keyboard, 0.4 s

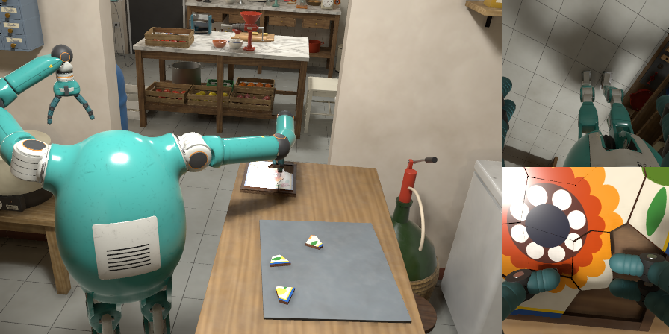R 159 954 1842, -6 100 4, -11 -4 99, 40, tips 0 -30 130, 12 27 131, -12 27 131. L -643 679 1656, 0 100 0, 95 0 32, 126, tips 0 75 145, 12 -74 147, -12 -74 147. Base. Camera 993, 2 46 89, 100 -4 0

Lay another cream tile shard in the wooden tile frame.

R> d3 r16 s59 i2 e17 j5 x1
